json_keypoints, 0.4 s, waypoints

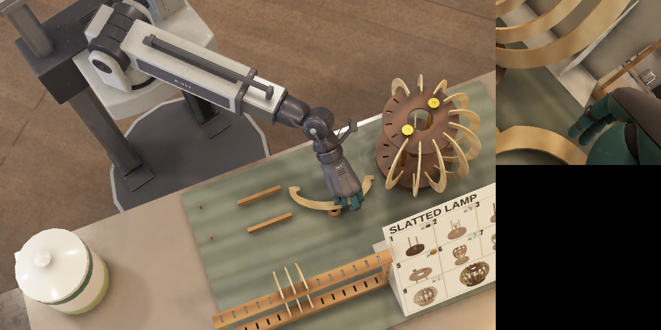R 666 248 957, 19 -11 -98, 97 -11 20, 33, tips 15 23 122, 24 71 123, 6 71 123, -8 31 78, -18 32 70. Base. Camera 1174 -128 2714, -39 11 -91, 56 82 -14
{"arm": {"points": [643.1, 260.8, 1073.9, 640.5, 250.7, 951.5, 691.7, 245.0, 962.2], "thumb": [15.1, 23.4, 121.8], "index": [23.8, 70.9, 123.0], "middle": [6.4, 71.0, 122.8], "ring": [-8.5, 31.2, 78.4], "little": [-18.4, 32.0, 70.3]}, "base": [0.0, 0.0, 0.000]}

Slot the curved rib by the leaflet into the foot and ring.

{"arm": {"points": [642.8, 260.8, 1070.1, 640.3, 250.8, 947.7, 691.5, 245.1, 958.4], "thumb": [15.1, 24.5, 121.5], "index": [23.8, 71.1, 123.0], "middle": [6.4, 71.2, 122.9], "ring": [-8.4, 31.1, 78.1], "little": [-17.9, 32.6, 70.3]}}
